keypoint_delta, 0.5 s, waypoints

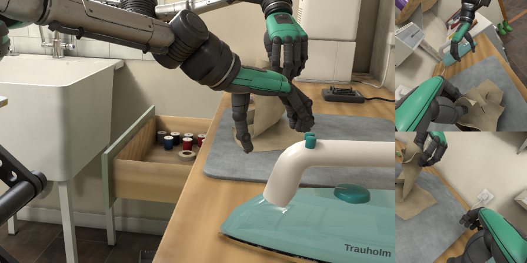R 125 211 659, 31 94 12, 88 -34 34, 73, tips 15 3 125, 21 91 126, 4 91 125, -12 91 122, -27 92 108. L 171 167 903, 3 100 -8, -11 8 99, 0, tips 16 -41 124, 22 -53 126, 3 -50 127, -12 -47 122, -28 -49 109. Camera 471, 1 31 95, 100 -3 0

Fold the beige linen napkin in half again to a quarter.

R500500500496501499504498502t500500500i500500500m500500500r500500500l500501500 L475522615504494444505485446t506459475i497525487m503515491r500499500l500499500
